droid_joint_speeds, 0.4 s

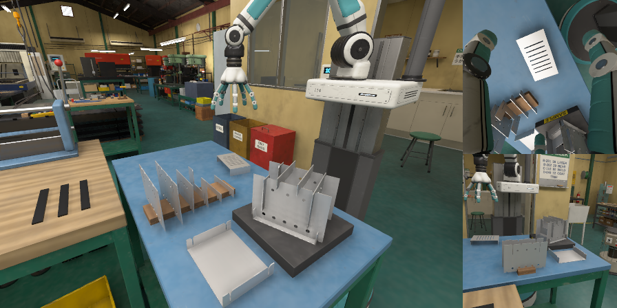R joints 38 19 120 0 41 -128, 416 -272 277, 0 0 -100, 0 100 0, 158, tips 0 -90 147, 85 -28 147, 53 73 147, -53 73 147, -85 -28 147. Torso joints 870. Base. Camera 990 428 427, -58 -72 -38, -78 62 0

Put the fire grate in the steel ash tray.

[0.00, 0.00, 0.00, 0.00, 0.00, 0.00, 0.00, 0.000, 0.000, 0.000, 0.000, 0.000, 0.000, 0.000, 0.000, 0.000, 0.000, 0.000, 0.000, 0.000, 0.000, 0.000, 0.000, 0.017, 0.047, -0.031]
